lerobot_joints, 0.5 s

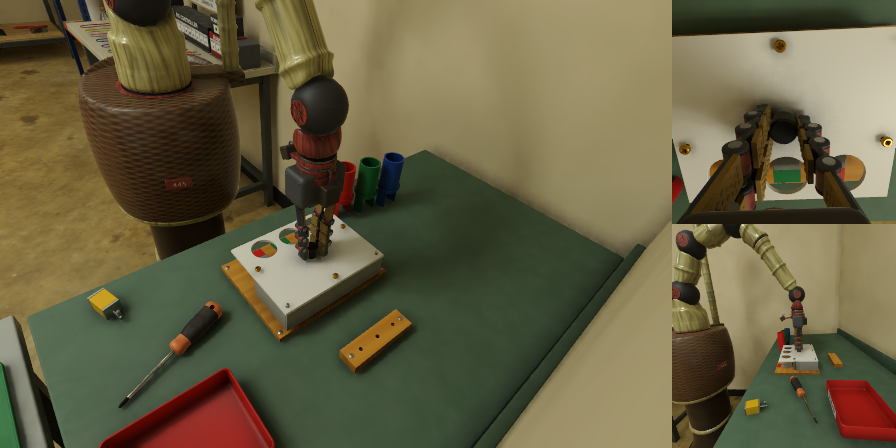R joints -22 24 37 87 0 33 4, 560 210 87, 0 0 -100, 29 -96 0, 24. Torso joints 300. Base. Camera 1033 9 581, -68 36 -64, 40 91 9
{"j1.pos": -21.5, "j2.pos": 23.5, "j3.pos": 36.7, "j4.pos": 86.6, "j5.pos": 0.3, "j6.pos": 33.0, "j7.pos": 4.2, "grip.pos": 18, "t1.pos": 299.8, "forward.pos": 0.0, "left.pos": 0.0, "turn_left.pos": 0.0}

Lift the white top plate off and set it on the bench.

{"j1.pos": -21.5, "j2.pos": 23.1, "j3.pos": 36.6, "j4.pos": 86.8, "j5.pos": 0.3, "j6.pos": 33.4, "j7.pos": 4.1, "grip.pos": 9, "t1.pos": 299.8, "forward.pos": 0.2, "left.pos": -0.1, "turn_left.pos": 0.0}
